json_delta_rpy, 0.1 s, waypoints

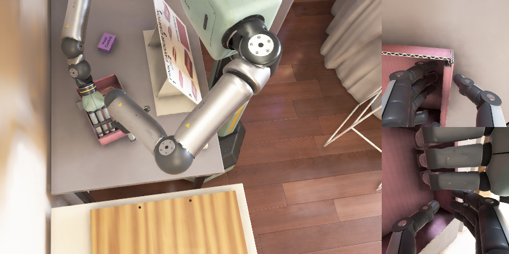R 504 62 62, -1 74 -67, -2 67 74, 17, tips 0 -20 145, 23 19 147, 0 15 146, -23 21 147. L 430 88 27, 1 -7 -100, 0 100 -7, 26, tips 0 23 145, 23 -21 147, 0 -21 146, -23 -21 146. Base. Camera 534 605 1285, -24 -31 -92, -89 45 8

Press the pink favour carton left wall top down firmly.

{"right": {"position": {"x": 2.4, "y": 3.2, "z": -1.9}, "rotation": {"roll": -2.8, "pitch": 0.6, "yaw": -0.9}, "grip": 0.15, "thumb": {"thumb_x": 0.0, "thumb_y": -0.3, "thumb_z": 0.1}, "index": {"index_x": 0.0, "index_y": -18.6, "index_z": -5.7}, "middle": {"middle_x": 0.0, "middle_y": 1.9, "middle_z": 0.4}, "ring": {"ring_x": 0.0, "ring_y": -26.8, "ring_z": -9.7}}, "left": {"position": {"x": 1.8, "y": 0.5, "z": 0.4}, "rotation": {"roll": -0.1, "pitch": 0.1, "yaw": 0.0}, "thumb": {"thumb_x": 0.0, "thumb_y": 0.1, "thumb_z": 0.0}, "index": {"index_x": 0.0, "index_y": -0.1, "index_z": 0.0}, "middle": {"middle_x": 0.0, "middle_y": -0.1, "middle_z": 0.0}, "ring": {"ring_x": 0.0, "ring_y": -0.1, "ring_z": -0.1}}, "base": {"forward": 0.2, "left": -0.1, "turn_left": 0.0}}
